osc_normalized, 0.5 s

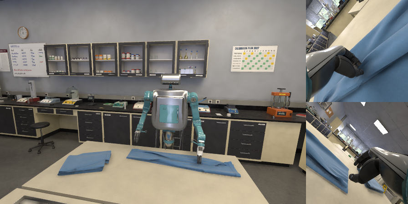R 198 -333 93, 65 0 -76, 76 0 65, 32, tips 15 23 124, 21 70 125, 4 70 125. L 340 296 20, 0 1 -100, -100 8 0, 8, tips 15 -33 125, 21 -58 126, 4 -54 126. Base. Camera 1576 92 778, -97 -18 -18, -18 98 1

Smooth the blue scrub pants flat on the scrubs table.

[0.000, 0.000, 0.000, 0.000, 0.000, 0.000, 0.34, 0.000, 0.000, 0.000, 0.000, 0.000, 0.000, 0.000, 0.000, 0.000, -0.017, 0.000, -0.001, 0.000, 0.000, 0.000, 1.00, 0.001, -0.036, -0.008, 0.001, 0.031, -0.003, 0.000, 0.024, -0.004, 0.000, 0.000, 0.000]
